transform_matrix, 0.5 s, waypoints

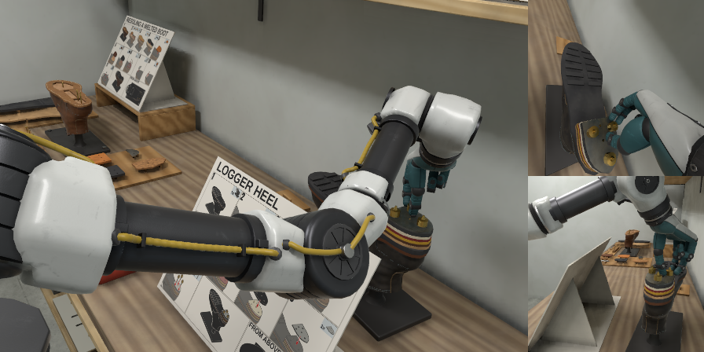R 521 -625 237, -1 -1 -100, 100 -8 -1, 20, tips 15 29 124, 24 64 125, 7 65 125, -10 40 64, -22 40 55. Base. Camera -270 -427 658, 89 9 -44, 12 -99 4
matrix: 0.085 0.996 -0.006 0.521 0.996 -0.085 -0.010 -0.625 -0.011 -0.005 -1.000 0.237; gripper: 0.020; thumb: 0.015 0.029 0.124; index: 0.024 0.064 0.125; middle: 0.007 0.065 0.125; ring: -0.010 0.040 0.064; little: -0.022 0.040 0.055
base: 0.000 0.000 0.000

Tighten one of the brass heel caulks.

matrix: -0.184 0.983 0.002 0.522 0.983 0.184 -0.005 -0.626 -0.005 0.001 -1.000 0.238; gripper: 0.021; middle: 0.007 0.064 0.125; ring: -0.010 0.040 0.065; little: -0.022 0.040 0.059
